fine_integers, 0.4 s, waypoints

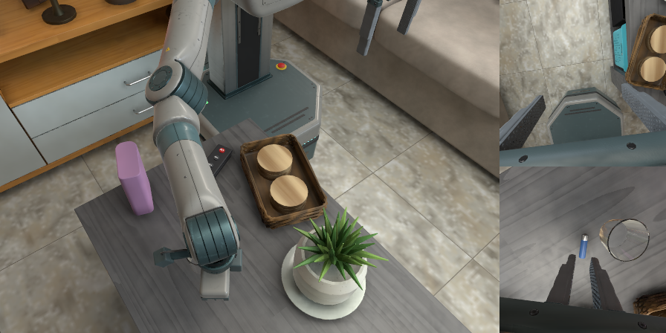R 680 -624 69, -10 7 -99, -80 59 12, 24. L 520 -51 333, 0 0 -100, 0 -100 0, 128. Camera 944 -759 836, -48 37 -79, 60 80 1
68003,-62433,6879,13812,-27568,-1671,2426,51961,-5134,33297,-31388,2,29,12800

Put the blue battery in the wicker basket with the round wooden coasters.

68092,-62627,6201,13825,-27588,-1479,2426,51945,-5141,33309,-31400,2,20,12800
